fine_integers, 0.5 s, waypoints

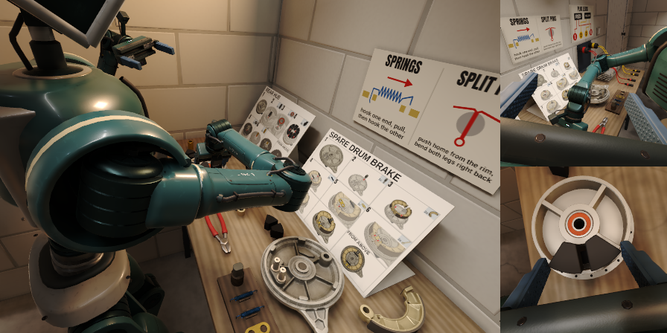R 399 152 966, 14 50 -86, 96 -27 0, 90. L 285 268 1310, 27 -96 -7, -93 -25 -25, 110. Base. Camera 11 -512 1454, 55 64 -54, 78 -62 7
39906,15250,96567,-21931,-16585,-6090,8956,28507,26751,131015,13622,-13339,15446,11000,0,0,0

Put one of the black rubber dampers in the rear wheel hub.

39819,14855,95853,-21692,-16462,-6310,7803,28501,26801,131014,13620,-13336,15450,11000,-10,-18,-4
